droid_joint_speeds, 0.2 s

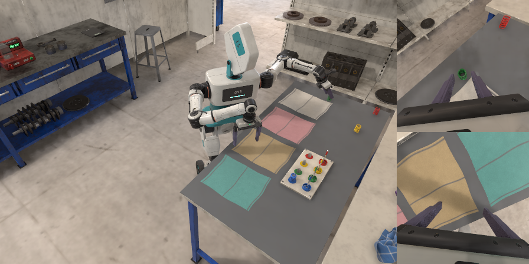R joints 94 19 -72 93 -85 109 -104, 437 -52 921, 0 0 -100, 0 -100 0, 128. L joints 92 134 -80 119 61 -89 69, 135 722 895, 3 57 -82, 100 -5 0, 52. Torso joints 230. Base. Camera 1481 -597 2052, -72 18 -67, 26 96 -2

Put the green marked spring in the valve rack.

[0.00, 0.00, 0.00, 0.00, 0.00, 0.00, 0.00, 0.00, 0.02, -0.01, -0.28, -0.16, -0.14, 0.30, 0.00, 0.63, 0.000, 0.000, 0.000, 0.00]
